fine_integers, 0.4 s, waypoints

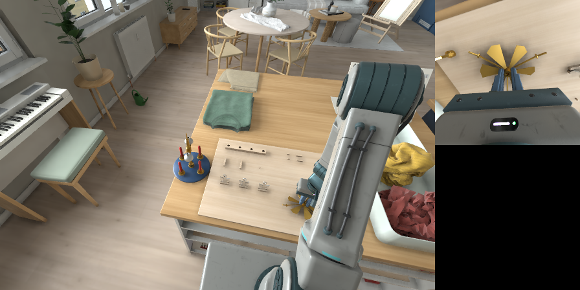R 411 -124 42, -1 0 -100, 19 98 0, 15. Base. Head 10 48. Camera 2 163 784, 66 12 -74, 17 -99 0
41131,-12368,4245,-2940,-31183,-39,1476,0,0,0,1733,8386

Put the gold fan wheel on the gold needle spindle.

43737,-8770,9138,-2389,-31250,7,0,0,6,0,1731,8386
